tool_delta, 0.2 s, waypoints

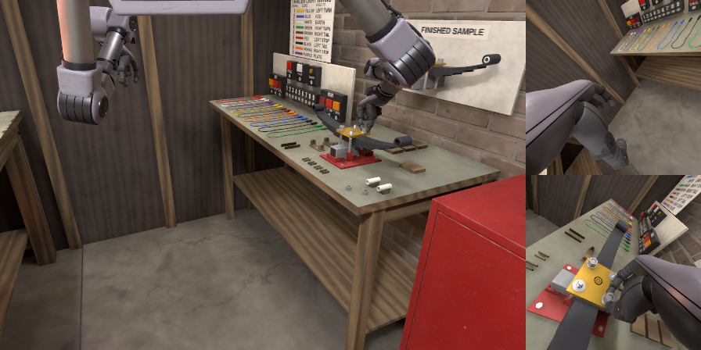R 364 370 1211, -1 100 -2, -29 2 96, 1, tips 13 35 123, 21 58 124, 5 44 64, -12 41 57, -28 40 51. L -450 210 1208, 0 100 0, 0 0 -100, 38, tips 15 -10 115, 24 -82 117, 5 -43 74, -11 -40 66, -27 -38 59. Base. Camera 1353, 0 41 91, 100 1 0

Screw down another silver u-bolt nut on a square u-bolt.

R502498500497501592499t504511497i499490496m500501499r500500500l500500499 L500501500500500500499t499500500i500500500m500500500r500500500l500500500 B500500500
